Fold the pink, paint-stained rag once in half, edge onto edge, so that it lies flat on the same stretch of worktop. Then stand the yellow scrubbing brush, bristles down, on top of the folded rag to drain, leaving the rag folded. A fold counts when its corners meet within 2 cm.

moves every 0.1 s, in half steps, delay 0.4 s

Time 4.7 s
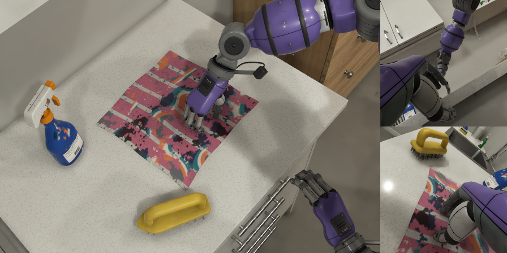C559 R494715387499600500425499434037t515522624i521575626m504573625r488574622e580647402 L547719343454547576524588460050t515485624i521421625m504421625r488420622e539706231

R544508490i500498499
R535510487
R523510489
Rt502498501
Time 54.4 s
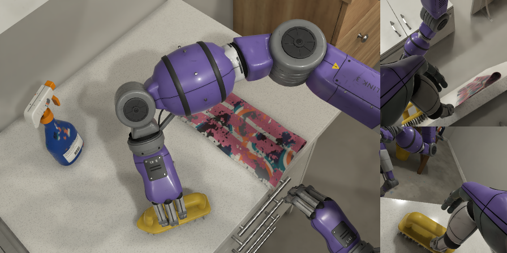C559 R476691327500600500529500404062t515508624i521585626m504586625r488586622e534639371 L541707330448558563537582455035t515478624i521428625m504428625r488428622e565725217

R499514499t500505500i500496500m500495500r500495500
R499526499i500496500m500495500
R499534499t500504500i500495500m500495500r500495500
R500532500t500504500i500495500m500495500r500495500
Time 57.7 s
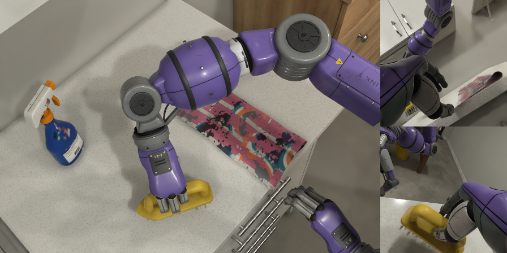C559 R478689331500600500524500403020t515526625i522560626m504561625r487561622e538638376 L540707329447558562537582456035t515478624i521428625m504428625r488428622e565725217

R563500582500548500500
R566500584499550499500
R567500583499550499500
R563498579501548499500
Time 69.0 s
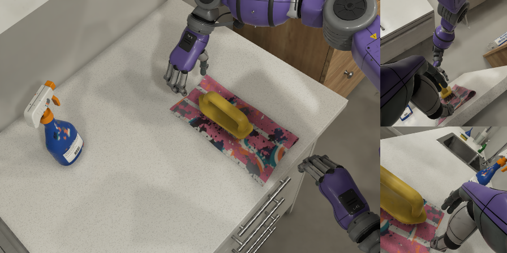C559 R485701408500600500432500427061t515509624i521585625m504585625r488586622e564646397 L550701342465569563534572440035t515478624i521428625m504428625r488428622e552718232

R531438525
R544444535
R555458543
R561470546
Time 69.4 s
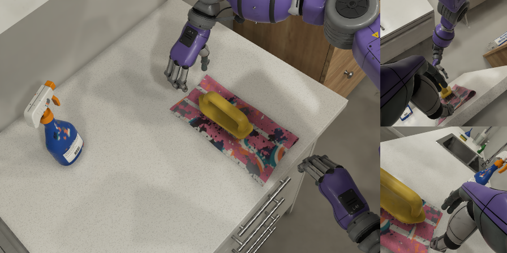C559 R486697409500600500432500427062t515508624i521585625m504585625r488586622e564645397 L550701342465569563534572440035t515478624i521428625m504428625r488428622e552718232

R565476548
R561480543
R550486535
R530492521
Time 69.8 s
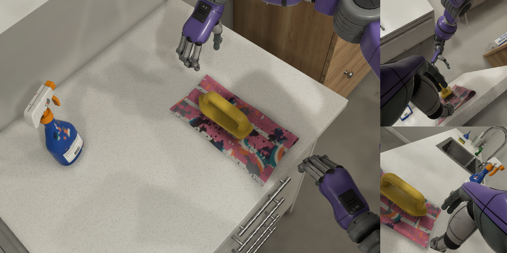C559 R495687417500600500432500427062t515508624i521585625m504585625r488586622e570643399 L550701342465569563534572440035t515478624i521428625m504428625r488428622e552718232

hold
R501498501
hold
hold
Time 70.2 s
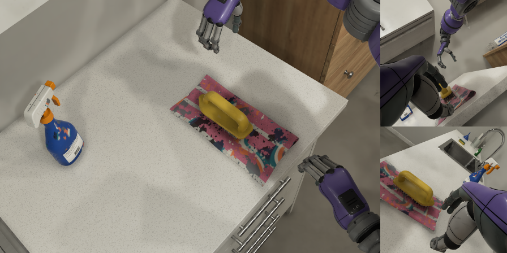C559 R507683425500600500432500427062t515508624i521585625m504585625r488586622e576645401 L550701342465569563534572440035t515478624i521428625m504428625r488428622e552718232

hold
hold
hold
hold
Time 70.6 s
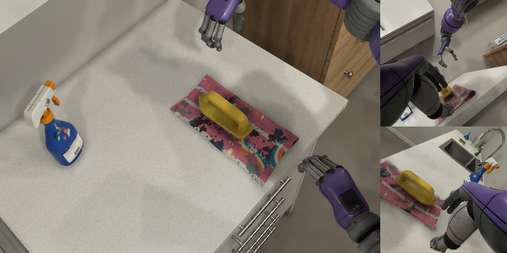C559 R507683426500600500432500427062t515508624i521585625m504585625r488586622e577645401 L550701342465569563534572440035t515478624i521428625m504428625r488428622e552718232

hold
hold
hold
hold
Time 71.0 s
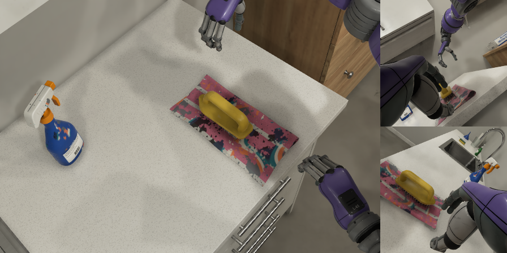C559 R507683426500600500432500427062t515508624i521585625m504585625r488586622e576645401 L550701342465569563534572440035t515478624i521428625m504428625r488428622e552718232

hold
hold
hold
hold
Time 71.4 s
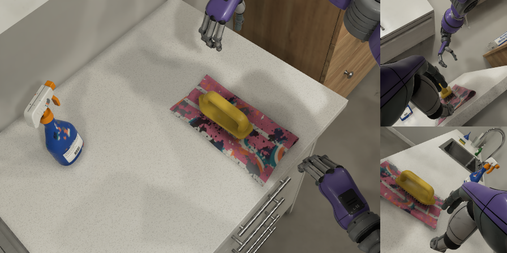C559 R507683426500600500432500427062t515508624i521585625m504585625r488586622e576645401 L550701342465569563534572440035t515478624i521428625m504428625r488428622e552718232

done
